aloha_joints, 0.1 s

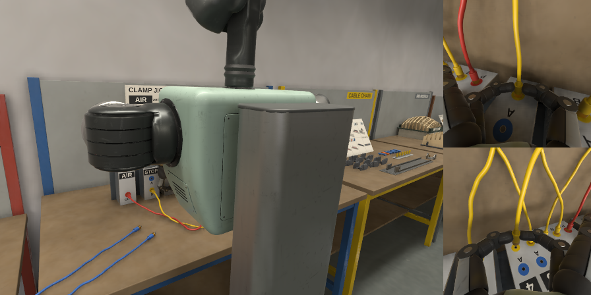R joints 103 64 -122 90 -50 16 29, 581 -386 71, 23 31 -92, -3 95 31, 7, tips 0 -14 127, 23 104 128, 0 10 129, -23 103 128. L joints 89 -1 -111 58 -48 11 63, 652 -113 41, 17 -34 -92, 8 94 -34, 10, tips 0 16 128, 23 -103 129, 0 -11 131, -23 -102 130. Torso joints 763. Base. Camera -389 336 527, 80 -55 -25, -56 -83 4
[1.556, -0.018, -1.945, 1.018, -0.838, 0.186, 1.092, 0.08, 0.000, 0.016, 0.128, 0.023, -0.103, 0.129, 0.000, -0.011, 0.131, -0.023, -0.102, 0.130, 1.802, 1.123, -2.123, 1.577, -0.871, 0.271, 0.512, 0.05, 0.000, -0.014, 0.127, 0.023, 0.104, 0.128, 0.000, 0.010, 0.129, -0.023, 0.103, 0.128, 0.763, 0.000, 0.000, 0.000]

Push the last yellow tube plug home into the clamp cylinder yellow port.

[1.557, -0.025, -1.944, 0.996, -0.852, 0.195, 1.105, 0.08, 0.000, 0.017, 0.127, 0.023, -0.104, 0.128, 0.000, -0.011, 0.130, -0.023, -0.103, 0.129, 1.734, 1.027, -2.135, 1.427, -0.802, 0.349, 0.491, 0.00, 0.000, 0.002, 0.116, 0.023, 0.104, 0.128, 0.000, -0.016, 0.110, -0.023, 0.104, 0.128, 0.762, 0.000, 0.000, 0.000]
